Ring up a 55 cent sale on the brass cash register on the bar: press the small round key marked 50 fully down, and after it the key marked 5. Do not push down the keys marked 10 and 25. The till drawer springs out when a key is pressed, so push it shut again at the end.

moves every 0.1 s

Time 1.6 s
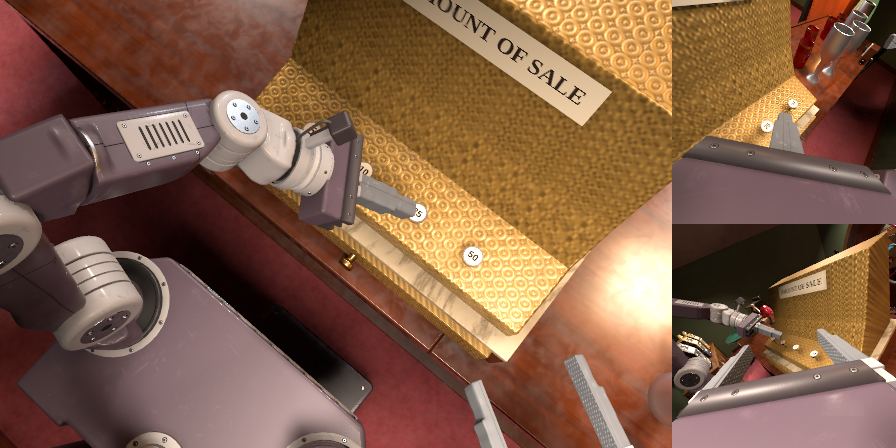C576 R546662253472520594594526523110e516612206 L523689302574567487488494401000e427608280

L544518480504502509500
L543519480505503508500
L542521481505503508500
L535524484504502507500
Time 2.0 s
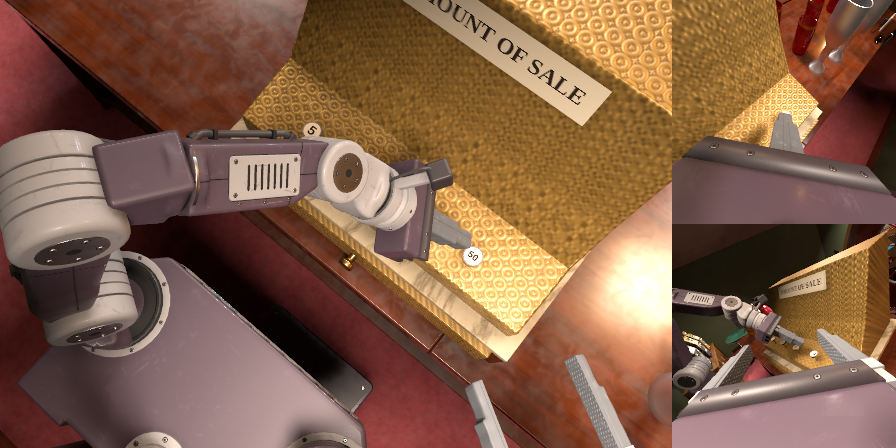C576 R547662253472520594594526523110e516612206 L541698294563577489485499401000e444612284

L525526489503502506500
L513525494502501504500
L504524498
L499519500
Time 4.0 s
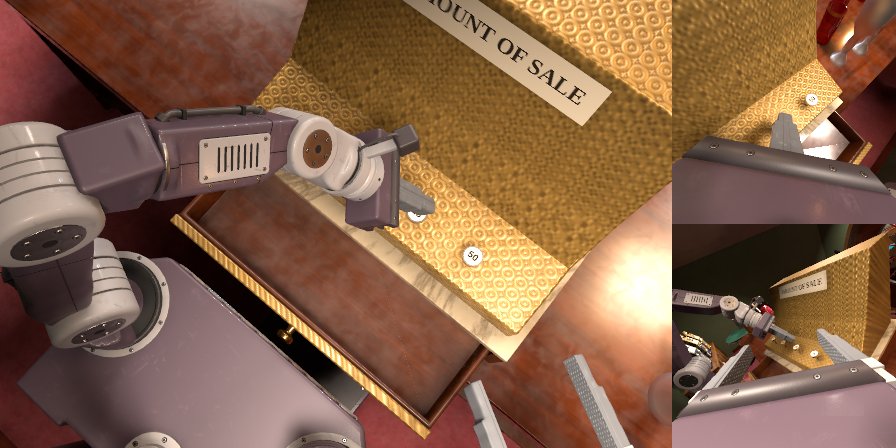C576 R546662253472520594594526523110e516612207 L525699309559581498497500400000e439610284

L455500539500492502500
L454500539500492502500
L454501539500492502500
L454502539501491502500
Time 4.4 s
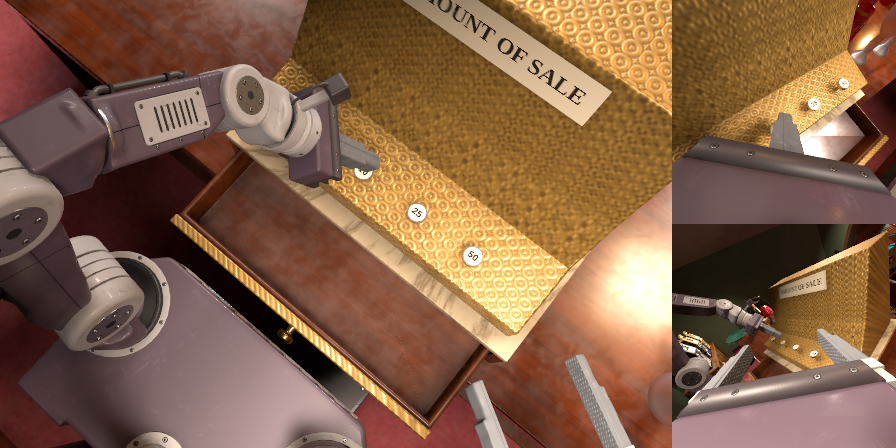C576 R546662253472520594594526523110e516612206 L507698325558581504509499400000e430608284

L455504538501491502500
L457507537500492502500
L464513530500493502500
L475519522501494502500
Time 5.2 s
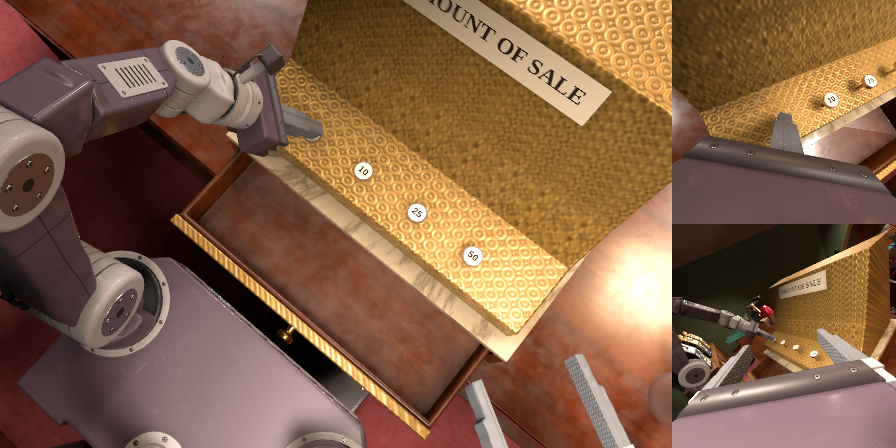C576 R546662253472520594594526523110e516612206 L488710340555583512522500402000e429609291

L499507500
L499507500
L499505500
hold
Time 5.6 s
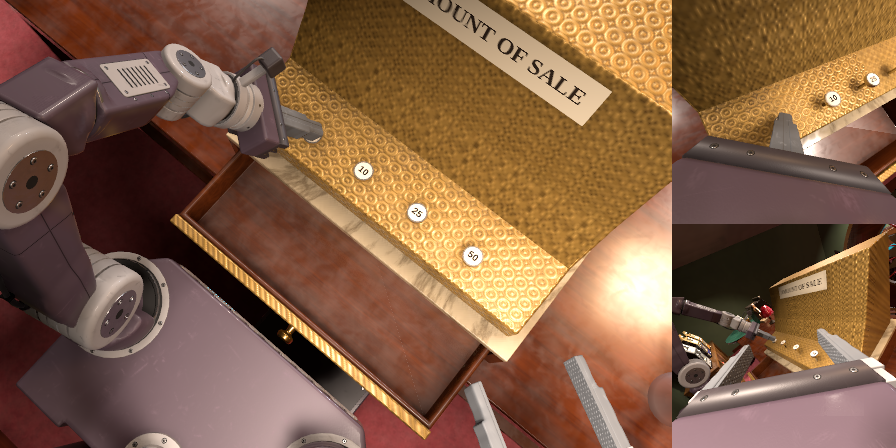C576 R546662252472520594594526523110e516612206 L488711340555583513522501402000e430610292

hold
L499492500
L497480500499501500500
L483474499500505496500
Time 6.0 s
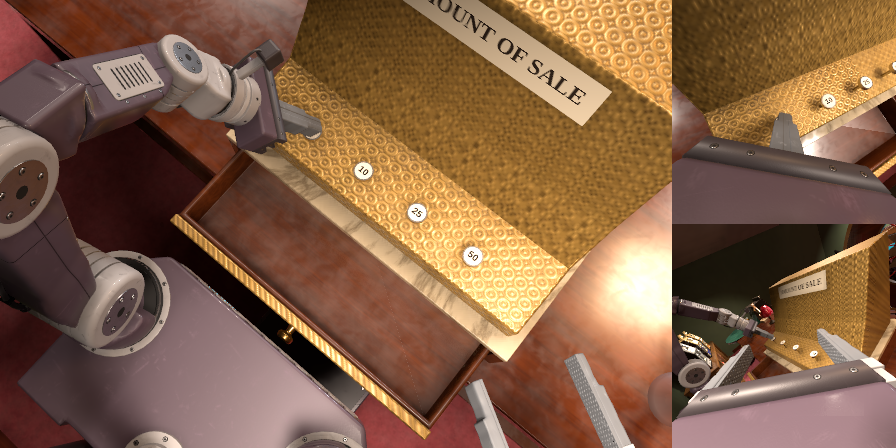C576 R547662253472520594594526523110e516612206 L488706340556582511520500402000e428609289

L467476496501509492500
L455485493501511491500
L450496491501512491500
L449505490501512491500
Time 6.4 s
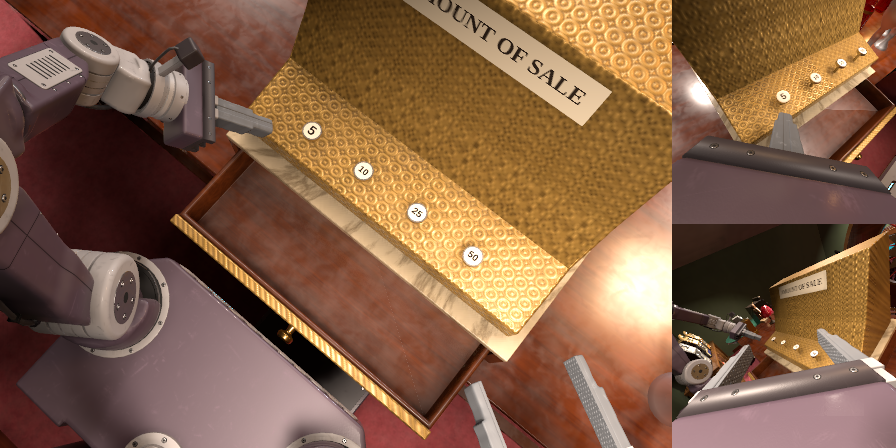C576 R546662252472520594594526523110e516612206 L469701337567574504505501400000e422608286

L451511488501512491500
L452514485500512491500
L453517483500512491500
L454519481501512491500
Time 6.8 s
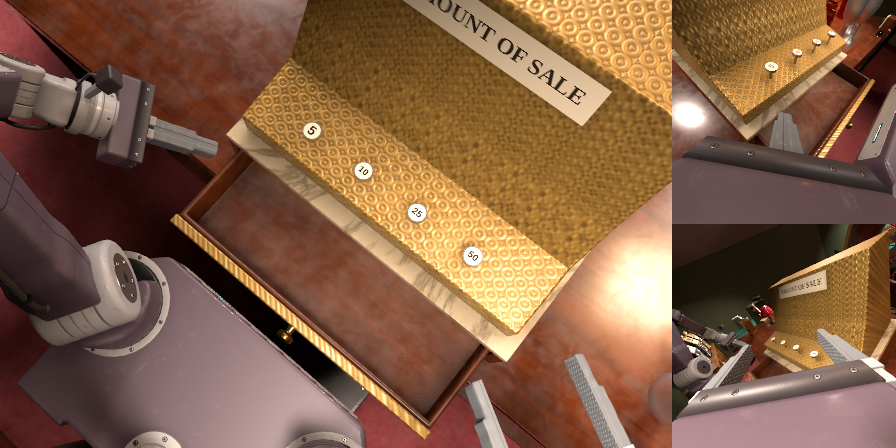C576 R546662253472520594594526523110e516612206 L449707330577563493489503401000e412612298

L456522479501512491500
L458525477500512491500
L460527476500512491500
L464530474501512492500
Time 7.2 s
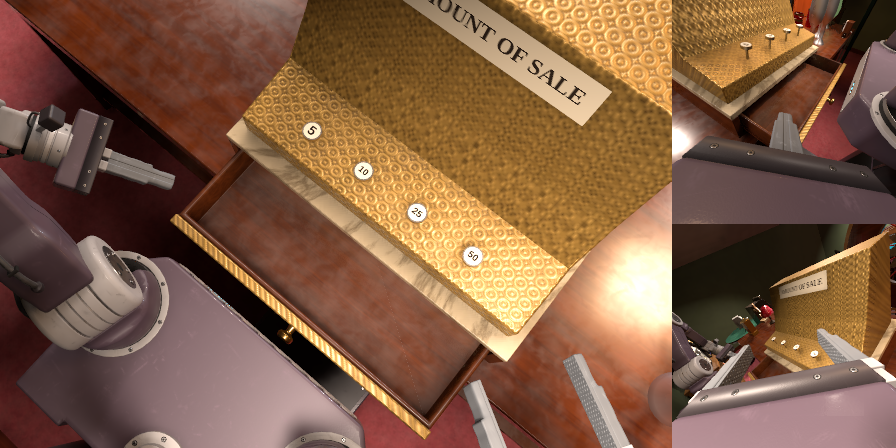C576 R546662253472520594594526523110e516612206 L431718320584551481474508404000e393623311

L468533472501512492500
L474537471501512492500
L481540470501512492500
L494542473501509495500
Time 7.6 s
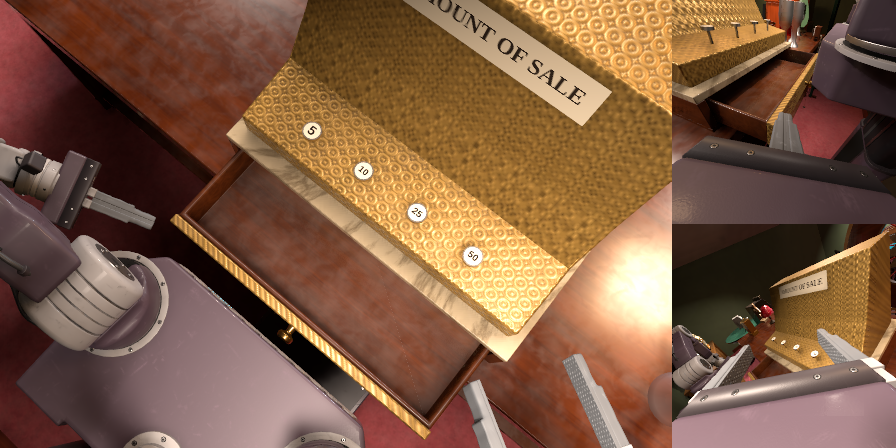C576 R546661253472520594594526523110e516612206 L422733308586541469460515409000e376642318

L508542478
L520532488500502501500
R502500500 L526519498
L522508507
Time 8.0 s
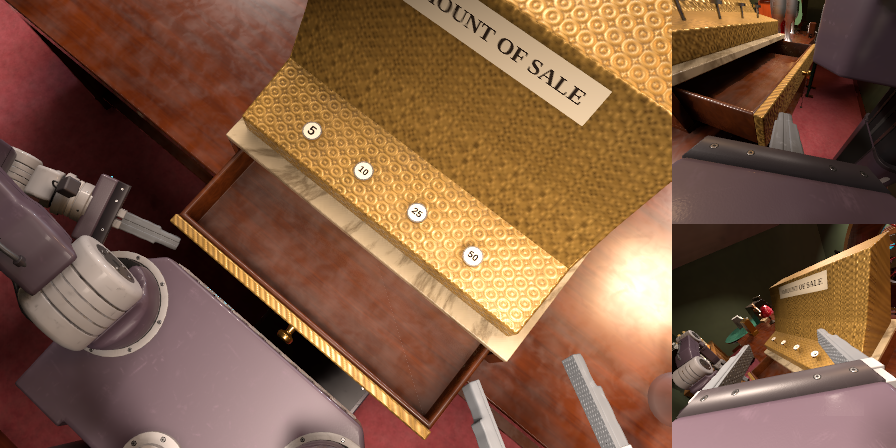C576 R546661253472520594594526523110e516612206 L430745305585540467458515410000e374654324

L516503512500499502500
L516501519500495506500
L521501524500490511500
L524501528499488513500
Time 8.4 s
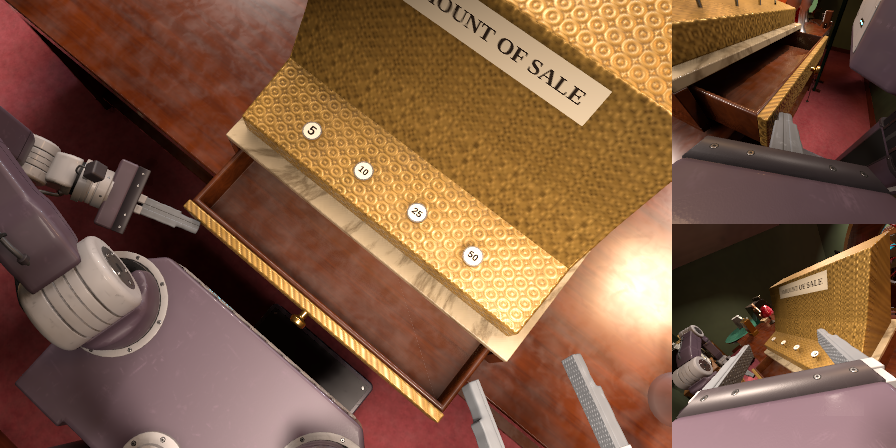C576 R546661253472520594594526523110e516612206 L437746313583549474465510407000e382650328

L525501529499487514500
L525501530500487514500
L524501530500487514500
L523501530500486514500
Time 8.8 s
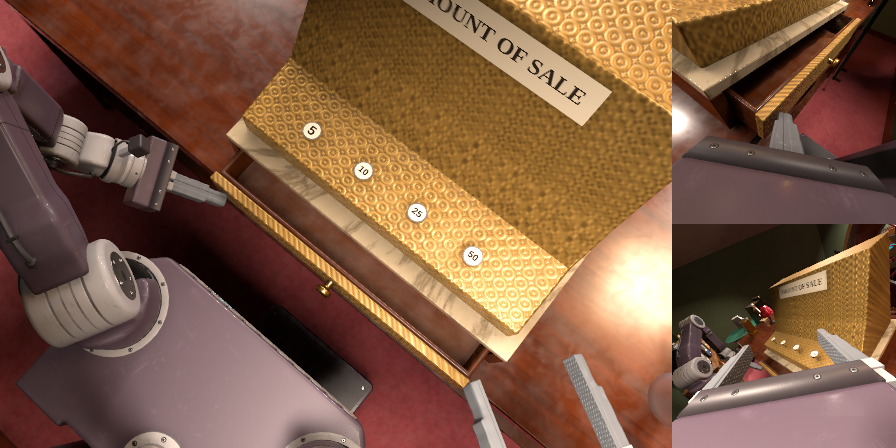C576 R546661253472520594594526523110e516612207 L448747325574565487480503402000e396640330

L523501529500486514500
L519501525500489511500
L515500520499492507500
L510500515499495503500
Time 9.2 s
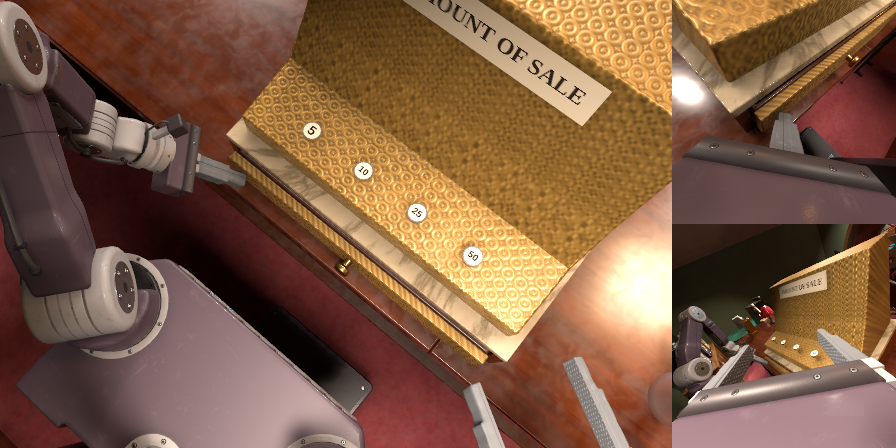C576 R546661252472520594594526523110e516612206 L454747333565576496494500400000e411632329

L506501511500498501500
L504501508
L503501508
L504501508
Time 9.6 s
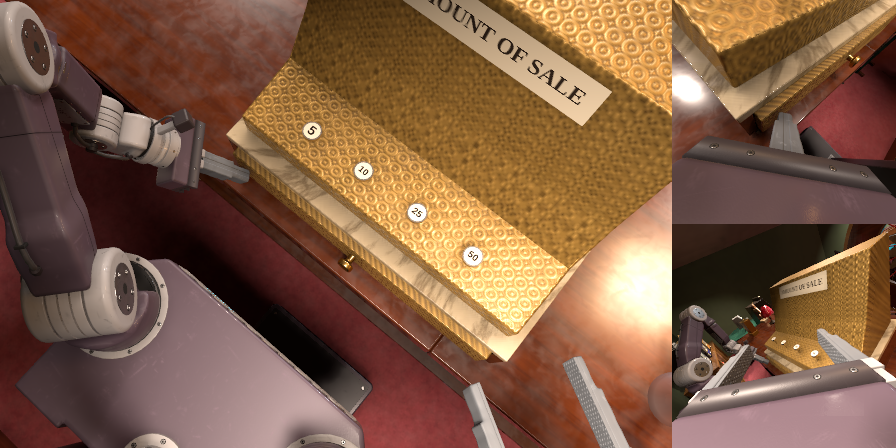C576 R546661252472520594594526523110e516612206 L455747335564576496494500400000e413632329

L504501508
hold
hold
hold
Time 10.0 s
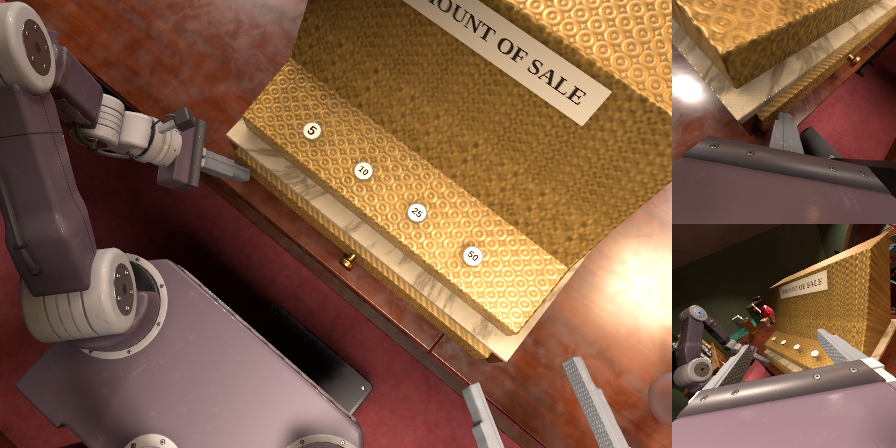C576 R546661252472520594594526523110e516612206 L456747335564576496494500400000e413632329

L493497500
L482492493501499499540
L469484487500500499540
L462476485500500500540
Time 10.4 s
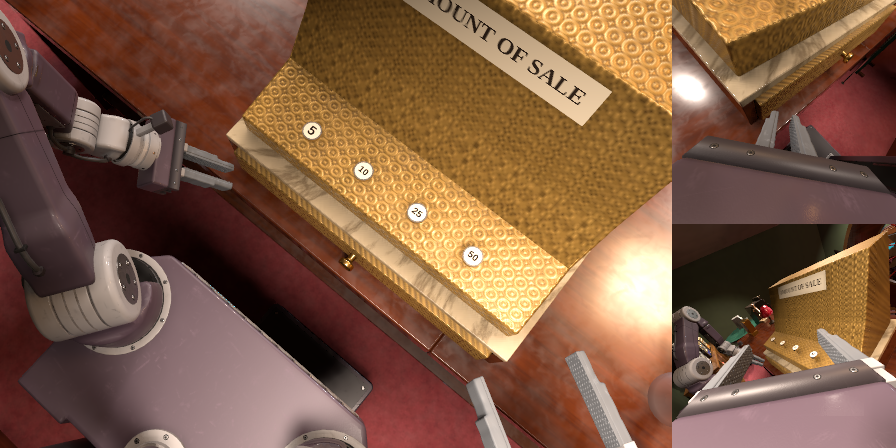C576 R547662253472520594594526523110e516612207 L447742333565576497495500400036e407629325

L460469488500500500540
L463468493500501500540
L472473498499501500540
L481480501499501500530
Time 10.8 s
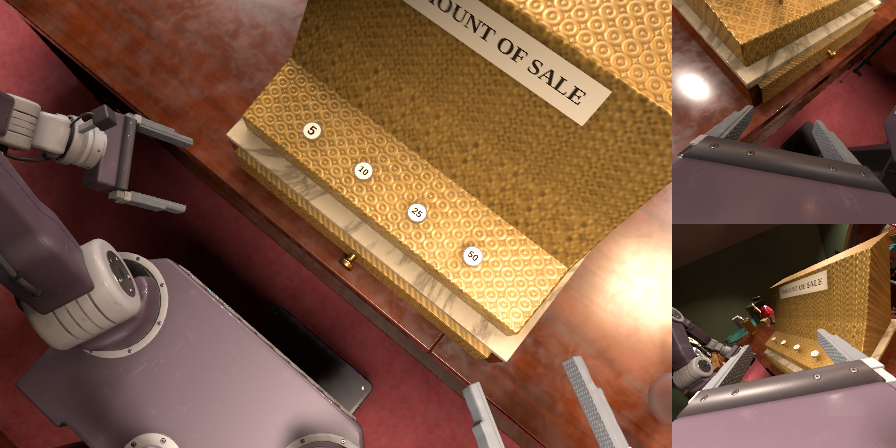C576 R546661252472520594594526523110e516612206 L433730330565576498496501400110e401620311

L490489502
hold
hold
L500500499
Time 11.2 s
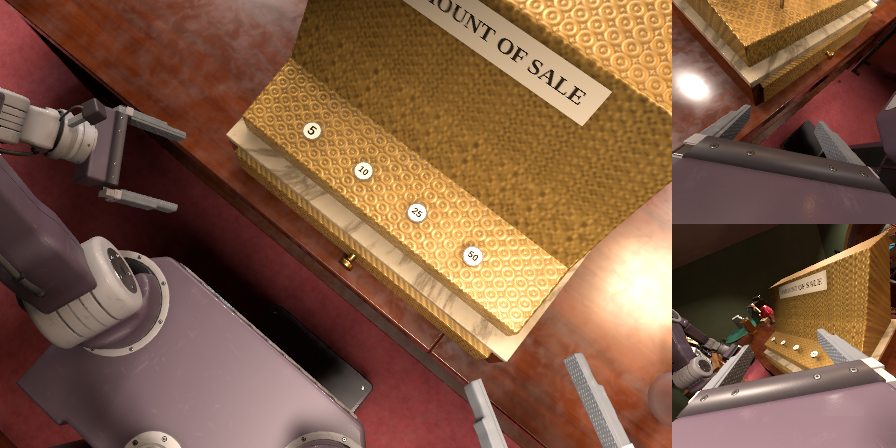C576 R546662253472520594594526523110e516612206 L431728330565576497495501400110e401619309

hold
hold
L500499499
hold
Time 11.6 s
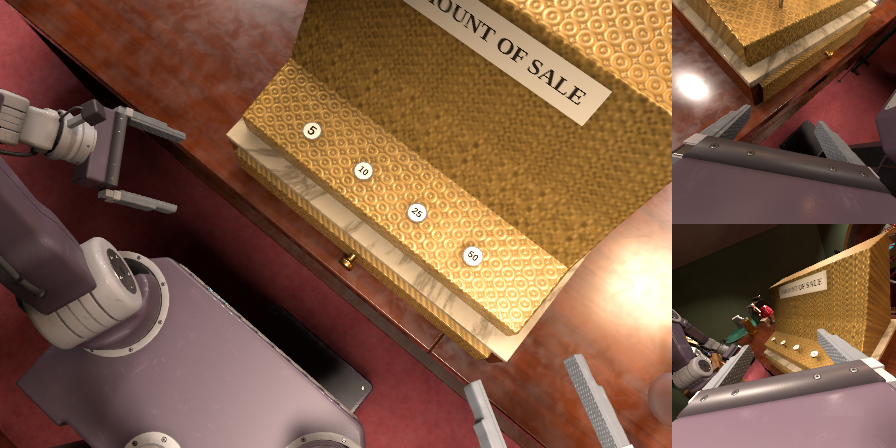C576 R546661253472520594594526523110e516612206 L431728330565576497495501400110e400619309

hold
hold
hold
hold
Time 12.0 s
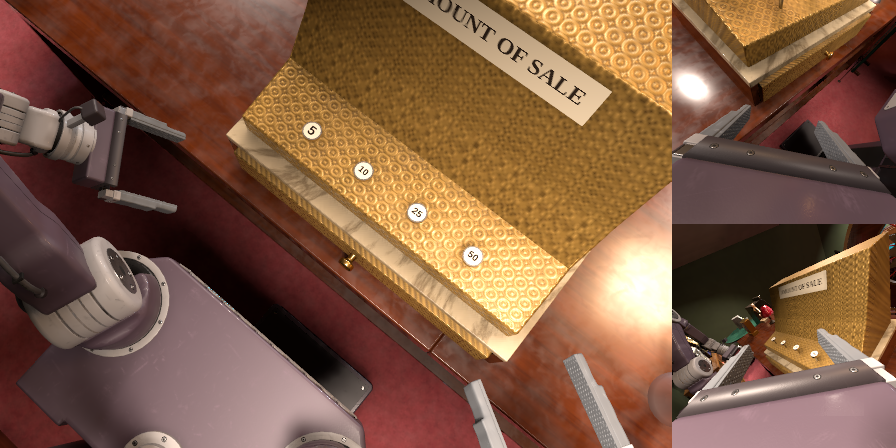C576 R546661253472520594594526523110e516612206 L431728330565576497495501400110e401619309

done
